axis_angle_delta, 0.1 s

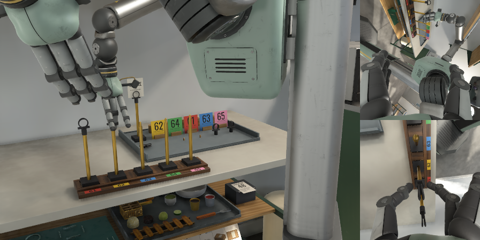R 486 -181 209, -4 3 -100, -67 74 5, 28, tips 0 -24 145, 23 103 129, 0 22 147, -23 100 131. L 206 367 495, 11 -88 -47, 24 -44 87, 126, tips 0 76 145, 23 -74 147, 0 -74 147, -23 -74 147. Base. Camera -89 827 527, 32 -91 -27, -95 -32 -3

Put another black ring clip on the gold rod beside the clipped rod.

right position: 0.0 0.0 0.6; rotation: -0.66 -0.75 0.02 0.9; gripper: 2.8; thumb: 0.0 0.0 0.0; index: 0.0 0.1 0.0; middle: 0.0 0.0 0.0; ring: 0.0 0.2 -0.2
left position: 0.0 0.0 0.0; index: 0.0 0.0 0.0; middle: 0.0 0.0 0.0; ring: 0.0 0.0 0.0
base: 0.0 0.0 0.0
